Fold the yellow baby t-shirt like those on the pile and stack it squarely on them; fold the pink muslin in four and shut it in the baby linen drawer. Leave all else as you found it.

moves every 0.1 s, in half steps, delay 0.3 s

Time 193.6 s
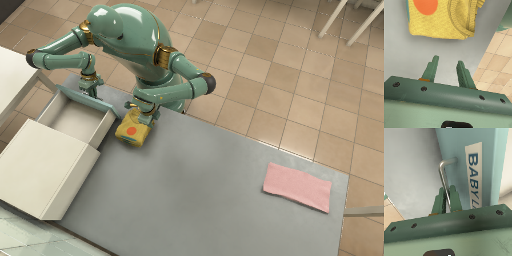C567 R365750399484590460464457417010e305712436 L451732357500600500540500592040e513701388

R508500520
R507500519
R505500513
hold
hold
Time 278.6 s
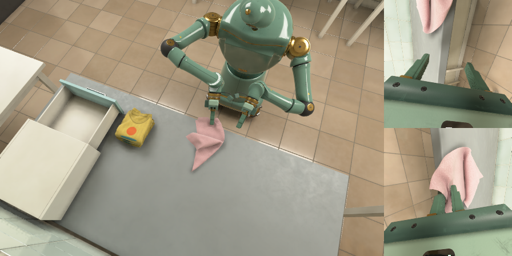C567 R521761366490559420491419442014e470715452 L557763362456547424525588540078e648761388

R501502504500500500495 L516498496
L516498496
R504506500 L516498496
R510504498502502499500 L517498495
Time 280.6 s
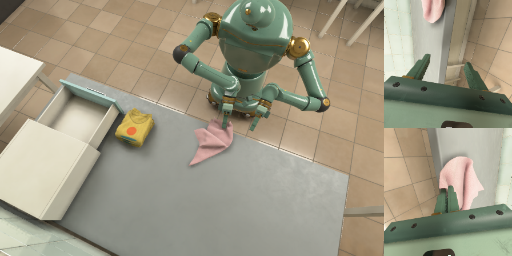C567 R536760360482562424484422440003e486712439 L573762357456547424525588540073e667756391

hold
hold
hold
hold
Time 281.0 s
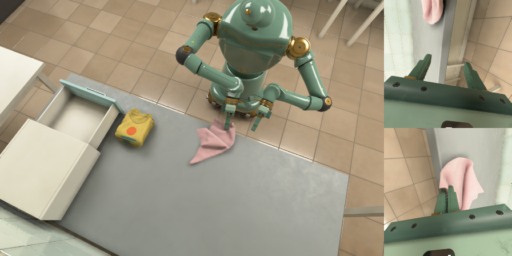C567 R539760358481563425483422439003e490712437 L574762357456547424525588540070e669755392

R498498501
R494498502
R490498502498498501500
R488498503498496501500
R486498503500494500500e485496510
R486496503500494500500
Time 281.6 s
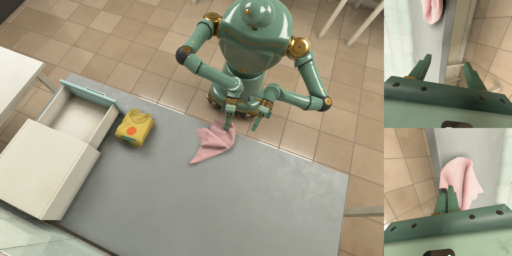C567 R539760358481563425483422439003e489712437 L574762357456547424525588540070e669755392

R484496504
R484498502500496500500
R484498502498494501500
R484496504497494499500
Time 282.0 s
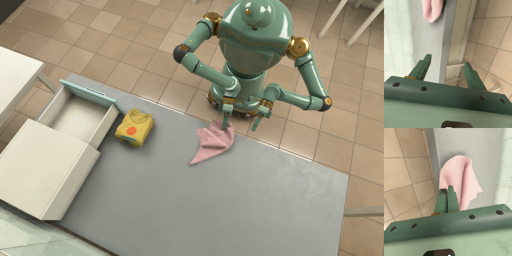C567 R536760359484562423486422439003e486711439 L574762357456547424525588540070e669755392

R486496503499496498500
R488498503500496500500
R490498502
R492498501500498500500
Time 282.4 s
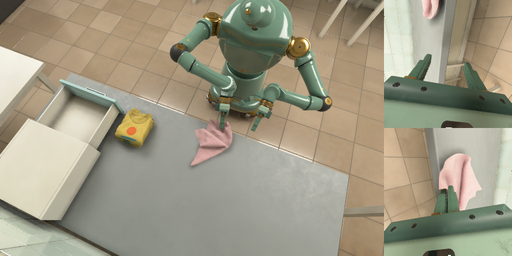C567 R532759359487562422488421440003e482712442 L574762357456547424525588540070e669755392

R496498501500498500500
hold
hold
hold
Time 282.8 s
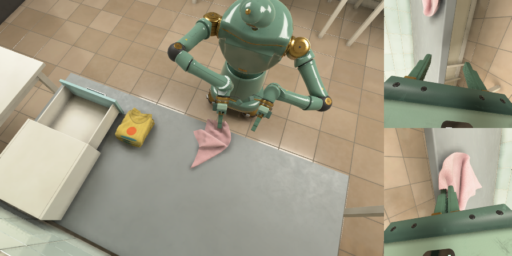C567 R530759359488562422489421439003e479713444 L574762357456547424525588540070e669755392

R498500505
R497500508498500501500
R494502513496498501500
R495504515
R493504516497498499500
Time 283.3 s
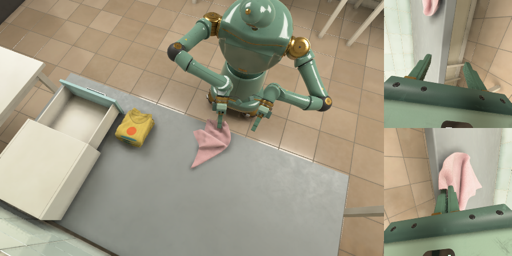C567 R530759360489562422489421439003e479713444 L574762357456547424525588540070e669755392

R493504516
R494502513498500501500
R496502510498500501515
R497500503498500501511
